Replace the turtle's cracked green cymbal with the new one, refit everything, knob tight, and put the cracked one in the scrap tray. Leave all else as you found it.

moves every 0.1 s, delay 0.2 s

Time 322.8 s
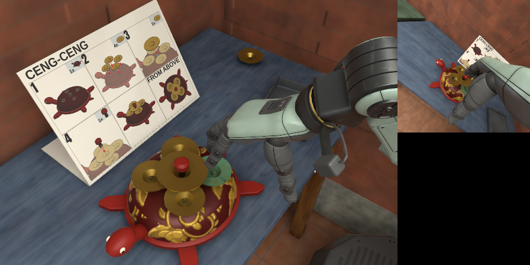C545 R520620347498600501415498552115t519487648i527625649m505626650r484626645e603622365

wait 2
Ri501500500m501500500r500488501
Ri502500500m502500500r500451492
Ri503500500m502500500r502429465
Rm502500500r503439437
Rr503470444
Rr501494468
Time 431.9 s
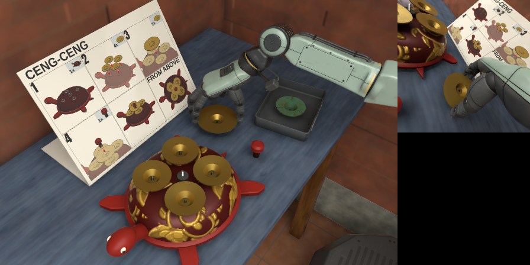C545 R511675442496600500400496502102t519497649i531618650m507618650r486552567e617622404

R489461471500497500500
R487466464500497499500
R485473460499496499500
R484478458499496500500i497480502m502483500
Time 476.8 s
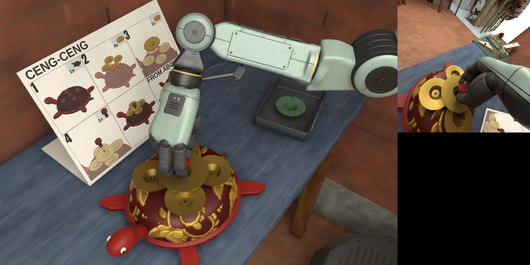C545 R489653382500600499457499410025t519534648i531578649m507578649r487550569e582604398

R500499499500536501500
R499499499500535500500
R499499499500534500500
R499499499501534501500
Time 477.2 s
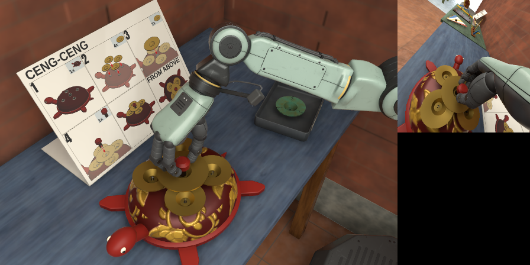C545 R490653382499600499416499446025t519534648i531578649m507578649r486551567e596614393

R499499499501534501500
R499499499500533501500
R499500500500533500500
R499499500501533500500
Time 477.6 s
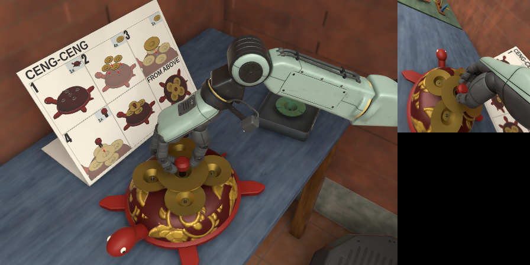C545 R490653382499600499400499494025t519534648i531578649m507578649r486551567e603618388

R499499500501534500500
R499500500501535500500
R499499500501536500500
R499499501500537500500
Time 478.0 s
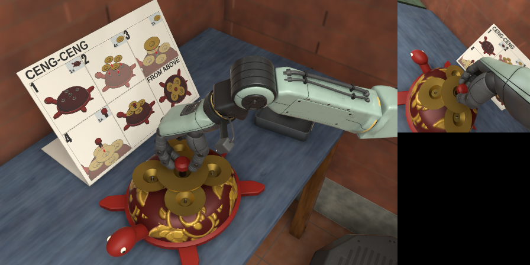C545 R490653381499600500410499543025t519534648i531578649m507578649r486551567e602617382

R499500501500538500500
R499500501501539500500
R499499501501539499500
R499500501500537499500
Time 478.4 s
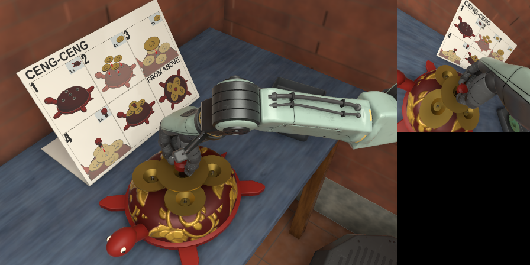C545 R490653381499600500446499584024t519534648i531578649m507578649r486551567e593612376

R500500501500536500500
R500499501500532500500t505530489i497488496
R500500501500527499500
R500500501500523499500
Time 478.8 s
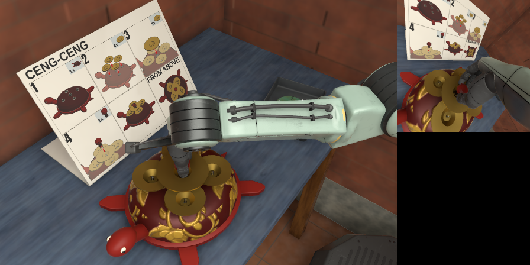C545 R490653381499600501499499600024t518534648i531578649m507578649r486551567e578600371

R500500501500522500500
R500500502500520500500t503521493i498491497m501491497
R500500502500514499500t501506498i500497499m500497499
R501500501500507499500t500499500i500501500m500501500
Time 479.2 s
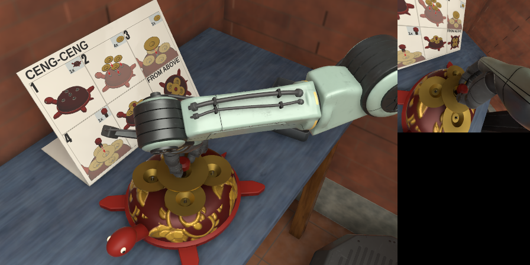C545 R490653381500600502535498594024t519535648i531578649m507578649r486551567e566587369

R501500501499503500500
Ri500501500m500501500
R500500501500500500500t500501500i500501500m500501500
Rt500498500i500504500m500504500
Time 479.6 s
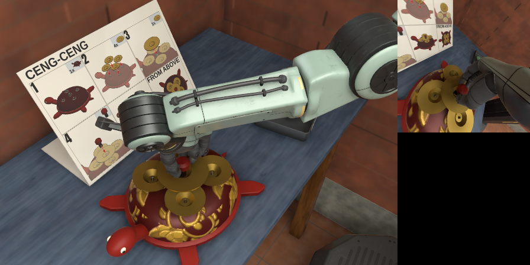C545 R490653381501600502548498588029t519532648i531579649m507579649r486551567e561580369

R500500500t501494500i500507501m500507501r500498504
Rt501493500m501506501r501497507
Rt501495500r501498509
R500500500500498500500t500499500r500499507
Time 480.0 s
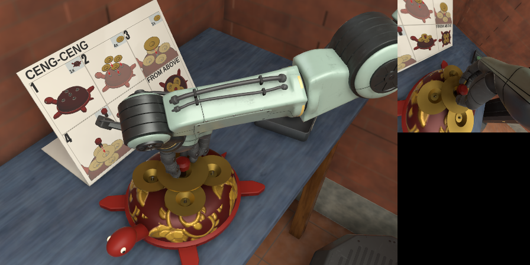C545 R490653381501600502548498588035t519529649i531583649m507582649r486551568e561579370

R500500500500490500500m500501500r500500505
R500500500500482500500m500501500r500500503
R501500500500479500500r500500502
R501499500500479501500
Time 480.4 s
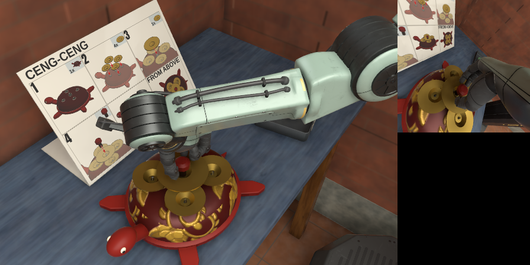C545 R490653381501600501542498591042t519525649i531586650m508586650r486548577e563583370

R500500500500477501500
R500501500500471500500
R500501499500467500500
R501500500500465501500
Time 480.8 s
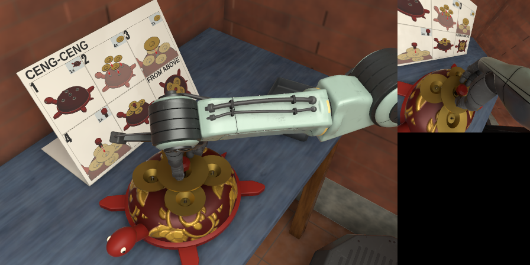C545 R490653381500600501510499600043t519525649i531586650m508587650r486548579e574596371

R501500500500463501500
R500500500500461501500
R500500500500461501500
R500500501500463501500
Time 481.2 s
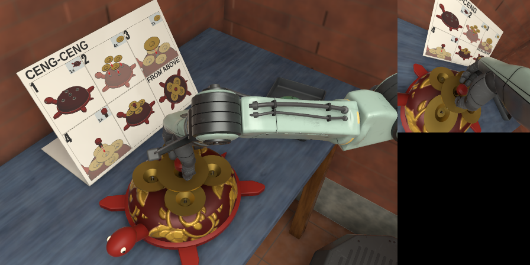C545 R490653381500600501458499591043t519525649i531586650m508587650r486548579e589609375

R500501501500464501500
R500501500499465500500
R500500500499467500500
R499500500499468501500
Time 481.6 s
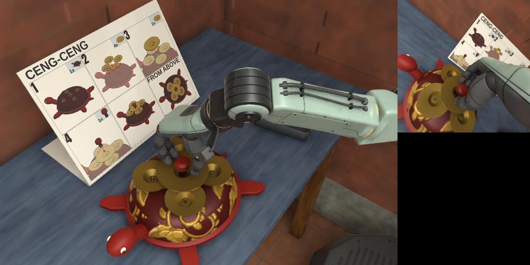C545 R490653381499600501415498553043t519525649i531586650m508587650r486548579e600616381

R500501500499468500500
R500500500499468500500
R499500501499468500500
R499500501498467500500
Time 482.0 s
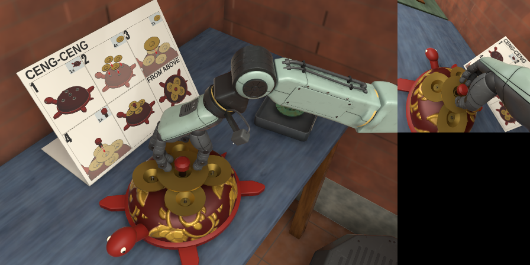C545 R490653381499600501400499505043t519525649i531586650m508587650r486548579e603618386

R500500500498467499500
R500500500499467499500
R499500500499465499500
R499500500499464499500
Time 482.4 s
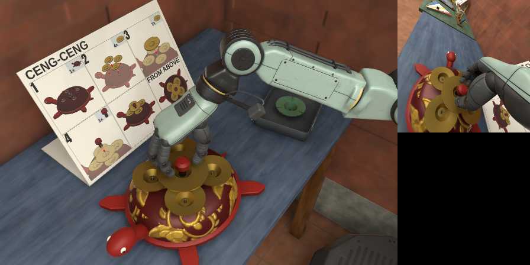C545 R490653382498600500410499457043t519525649i531586650m508587650r486548579e599616391

R499499500499463499500
R500499501499462499500
R500499500499463499500
R500499500499467499500
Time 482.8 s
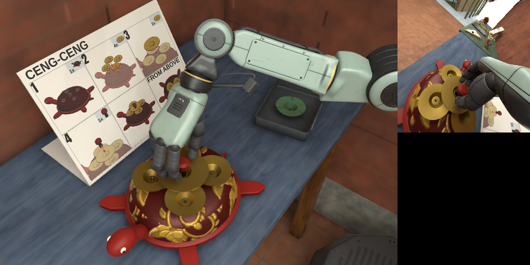C545 R489653381499600500446499416043t519525649i531586650m508587650r486548579e586608396

R500499500499473499500
R500499500499476499500
R500499500500476499500t500501500i500498500m500499500
R500499500500480500500t500505500i500495500m500496500
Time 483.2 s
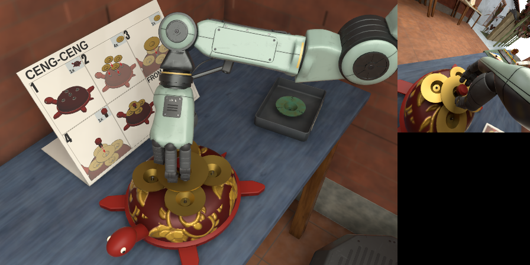C545 R489653381500600499493499400043t519525649i531586650m508587650r486548579e572595399

R500499500500485500500t500508500i500492500m500492500
R500499500500491500500t500510500i500490500m500490500
R500499500t500510500i500494500m500494500
Rt500498500i500494500m500495500
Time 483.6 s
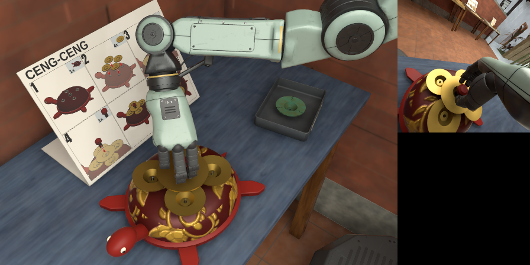C545 R489653381500600498523498403035t519529649i531582650m508583650r486548579e561582399

Rt500505499i499496499m500498499
Rt501517495i498491497m500493497r500500498
Rt503530490i498487495m500489494r500500496
R500500501500507500500t504534488i498485495m499487494
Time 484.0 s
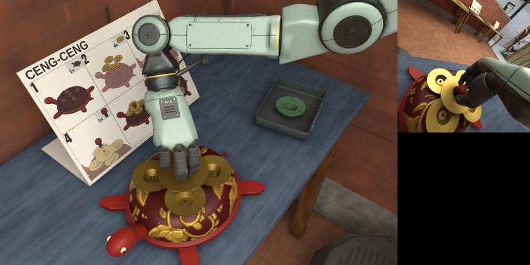C545 R489653381500600498526498403028t519530649i531577651m508577650r486548579e560580399

R500500500500516500500i498484495m499486495r500500496
R500499500500521500500m499486495r500500497
R501499499500521500500r500500497
R501499499500522500500m500486494r500501497
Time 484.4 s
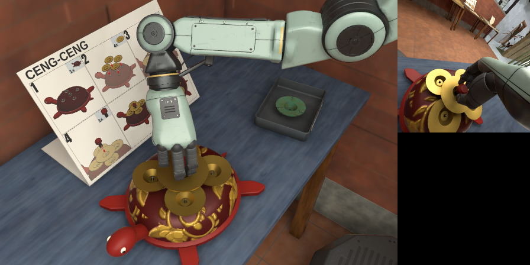C545 R489653381501600498515498401025t519533648i532576650m507576649r486549575e564586399

R500500500500527500500
R500500500500532500500r500501497
R501500500500535500500
R501500499501536500500r500501497
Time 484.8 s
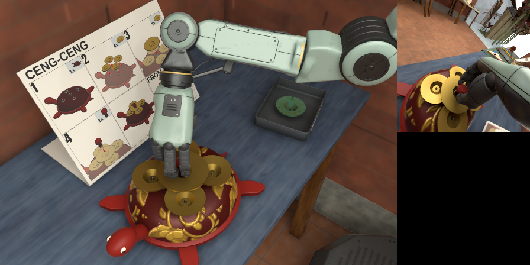C545 R489653382500600498479498402024t519533649i532576650m508576649r486549571e576599399

R501500499501537500500
R501500499500537501500
R501500499500536501500t505532489i496483494r500501499
R500500499501534500500
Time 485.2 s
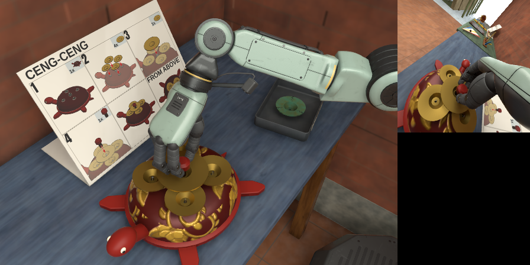C545 R489653382500600498431499428024t519533649i532576650m508576649r486550568e590611395

R500500499501533500500
R500500499501533500500
R500500499501533500500
R500500499501533500500
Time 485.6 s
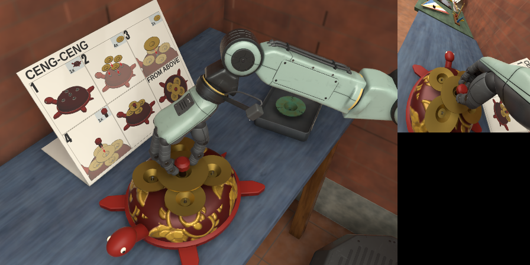C545 R490653382499600499404498472025t519533649i531576650m508576649r486551567e601617390

R500500499501533500500
R500500499501533500500
R500500499500533500500
R500500499500535499500
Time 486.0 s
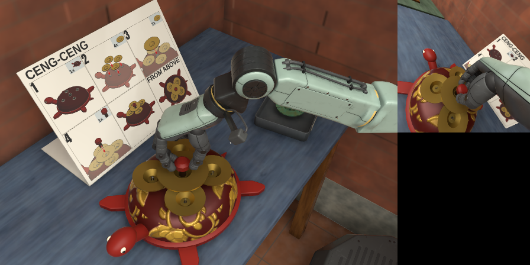C545 R490653382498600500402498522025t519533649i531576650m508576649r486551567e603618385

R500500499501536499500
R500500499501537499500
R500500499501538499500
R500500499501539499500
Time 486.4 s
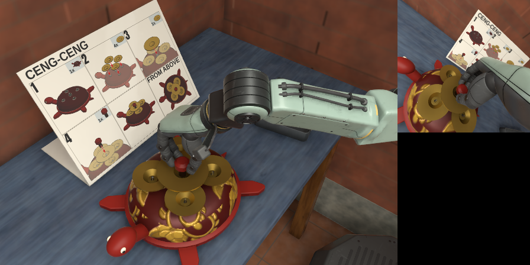C545 R490653382498600500426499568025t519533649i531576650m508576649r486551567e598615379

R499500499500538499500
R499500499500536499500
R499500500500534499500
R499500500500530499500
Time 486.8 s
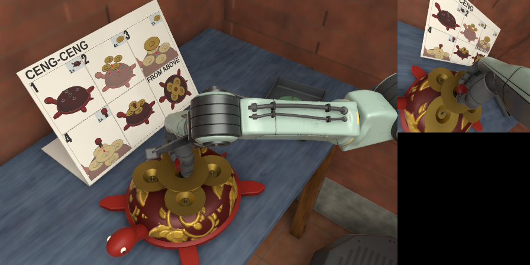C545 R490653381498600501476499597025t519533649i531576650m508576649r486551567e585606373

R499500500500525499500
R499500500500522499500
R499500500500522499500
R499500500499520499500t504521494i498489497m500491497
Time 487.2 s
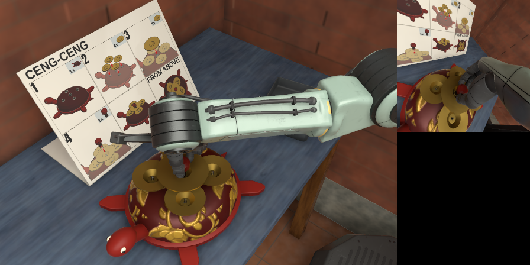C545 R490653381499600502521498598024t519533649i531576650m508576649r486551567e572593370

R499500500499513499500t501505499i500497499m500498499
R500500500500506499500t500499500i500501500m500501500
hold
Rt500499500i499501500
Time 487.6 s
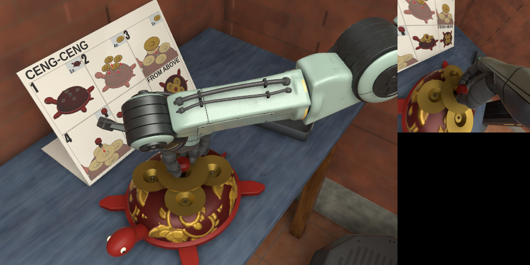C545 R490653381500600502546498589026t519532649i531577650m508577650r486551567e562581369

Rm500501500
Rt501497500i500503500m500503500
Rt501494500i500508500m500508500r500498504
Rt501493500i500510500m500509500r500497507
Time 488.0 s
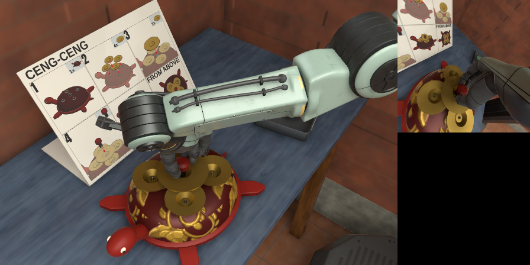C545 R490653381501600502548498588030t518530649i530579650m508579650r486551567e561579369

Rt500497500i500506500m500506500r500497508
R500499500i500501500m500502500r500499507
R500499500500497500500t500501500r500500505
R499500500500489500500r500500504
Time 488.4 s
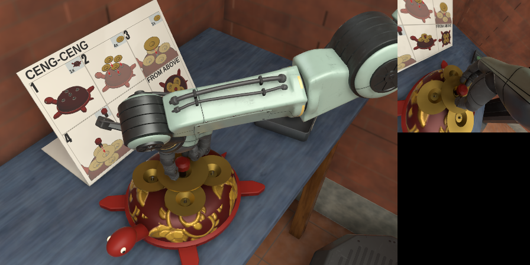C545 R490653381501600502548498588045t519524649i531588650m508587650r486548575e561579369

R500501500500483500500t500501500
R501500500500480501500
R501500500500479501500
R501500500500476500500
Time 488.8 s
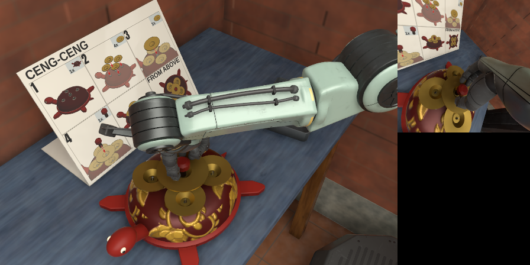C545 R490653381501600502531498595043t519525649i531587650m508587650r486548579e566586369

R500500500500471500500
R500501499500468500500
R501501500500465501500
R501501500500462501500
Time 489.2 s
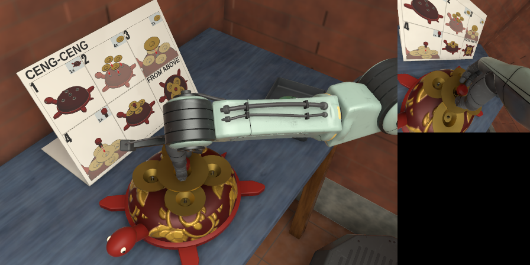C545 R490653381500600501491499600042t519525649i531587650m508587650r486548580e578600371

R500501501500461501500
R500500501500462501500
R500500501500463500500
R500500500499464500500
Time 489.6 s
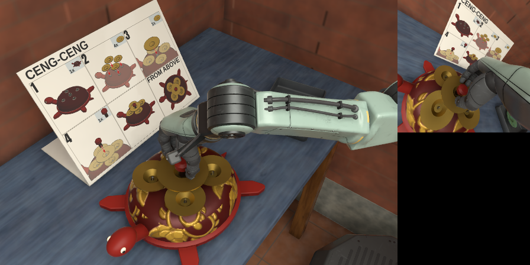C545 R490653381499600501438499579042t519526649i531587650m508587650r486548580e593612376

R500500500499466501500
R500501501499467501500
R500501501499467500500
R500501500499467500500
